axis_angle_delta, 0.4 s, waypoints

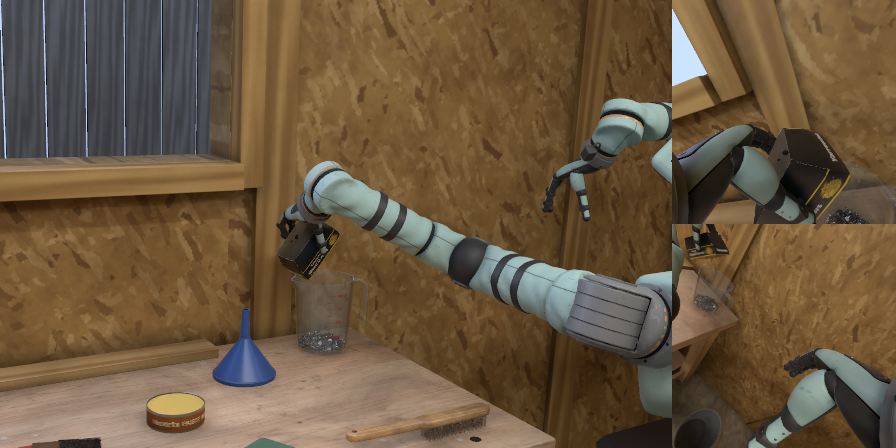R 405 10 306, 0 0 -100, 100 0 0, 81, tips 13 -10 103, 18 89 104, 3 89 105. L 664 429 227, 33 -38 -86, -91 -38 -18, 65, tips 9 5 104, 18 -72 105, 3 -74 105. Camera -699 1206 568, 83 -52 -19, -52 -85 4

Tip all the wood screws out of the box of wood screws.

right position: 0.0 0.0 0.0
left position: -2.4 9.5 0.2; rotation: 0.94 0.21 0.27 12.6; gripper: 5.1; thumb: 0.4 -3.9 -0.2; index: -0.1 2.4 -0.4; middle: 0.0 1.1 -0.2
